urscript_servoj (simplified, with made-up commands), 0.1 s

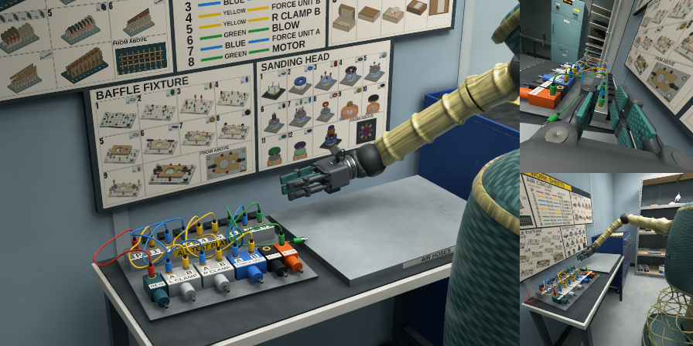R joints 110 41 32 84 48 -54 46, 877 -198 130, 27 95 -13, 96 -27 0, 25. Torso joints 534. Base. Camera -415 922 931, 72 -57 -41, -63 -78 -2
servoj([1.9227, 0.7235, 0.5656, 1.4677, 0.8427, -0.9456, 0.7964])
rq_move(197)
set_torso([0.534])
set_base([0.000, 0.000, 0.0000])

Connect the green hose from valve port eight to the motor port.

servoj([2.0147, 0.6970, 0.4936, 1.5259, 0.8044, -0.8396, 0.8499])
rq_move(193)
set_base([0.000, 0.000, -0.0002])
